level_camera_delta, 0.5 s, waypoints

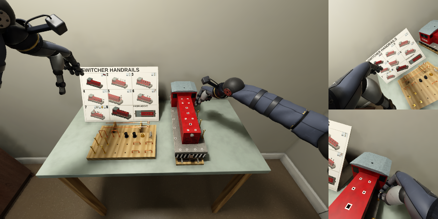R 168 440 562, -40 91 7, 3 -6 100, 0, tips 16 40 125, 16 54 126, 6 44 67, -10 42 60, -22 41 54. L -298 220 398, 0 100 0, 2 0 -100, 96, tips 15 12 123, 21 -106 124, 4 -106 125, -13 -107 122, -28 -104 102. Base. Camera 1373, 0 65 76, 100 0 0

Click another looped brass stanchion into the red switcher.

R504490499500500500505t500492499i499506499m500500502r500500502l500500502 L500500500 B500500500
